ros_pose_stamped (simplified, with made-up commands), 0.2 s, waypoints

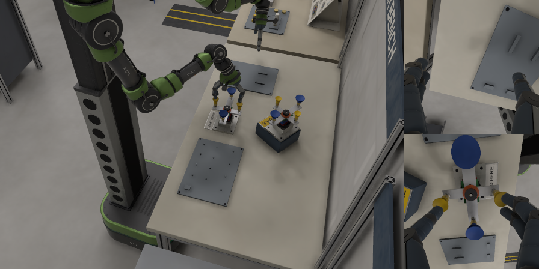R 387 177 175, -2 -1 -100, -100 -7 2, 90, tips 0 -54 145, 12 53 147, -12 53 147. L 393 679 141, 0 0 -100, 30 -96 0, 126, tips 0 75 146, 12 -74 146, -12 -74 146. Base. Camera 709 -1020 1374, -22 61 -76, 94 35 1
right_pose: {position: {x: 0.3874, y: 0.1771, z: 0.1749}, orientation: {x: 0.732, y: -0.681, z: -0.006, w: 0.009}}
right_gripper: {position: 0.0899}
right_thumb: {thumb_x: 0.0000, thumb_y: -0.0540, thumb_z: 0.1452}
right_index: {index_x: 0.0115, index_y: 0.0531, index_z: 0.1465}
right_middle: {middle_x: -0.0115, middle_y: 0.0529, middle_z: 0.1467}
left_pose: {position: {x: 0.3926, y: 0.6786, z: 0.1414}, orientation: {x: 0.989, y: 0.150, z: -0.002, w: 0.002}}
left_gripper: {position: 0.1261}
left_thumb: {thumb_x: 0.0000, thumb_y: 0.0747, thumb_z: 0.1459}
left_index: {index_x: 0.0115, index_y: -0.0740, index_z: 0.1465}
left_middle: {middle_x: -0.0115, middle_y: -0.0739, middle_z: 0.1464}
base: {forward: 0.0000, left: 0.0000, turn_left: 0.000}

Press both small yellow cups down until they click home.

right_pose: {position: {x: 0.3872, y: 0.1774, z: 0.1729}, orientation: {x: 0.732, y: -0.681, z: -0.006, w: 0.008}}
right_gripper: {position: 0.0904}
right_thumb: {thumb_x: 0.0000, thumb_y: -0.0543, thumb_z: 0.1452}
right_index: {index_x: 0.0115, index_y: 0.0531, index_z: 0.1464}
right_middle: {middle_x: -0.0115, middle_y: 0.0532, middle_z: 0.1467}
left_pose: {position: {x: 0.3926, y: 0.6787, z: 0.1415}, orientation: {x: 0.989, y: 0.150, z: -0.001, w: 0.002}}
left_thumb: {thumb_x: 0.0000, thumb_y: 0.0746, thumb_z: 0.1459}
left_index: {index_x: 0.0115, index_y: -0.0739, index_z: 0.1466}
left_middle: {middle_x: -0.0115, middle_y: -0.0743, middle_z: 0.1463}
base: {forward: 0.0001, left: -0.0001, turn_left: 0.000}
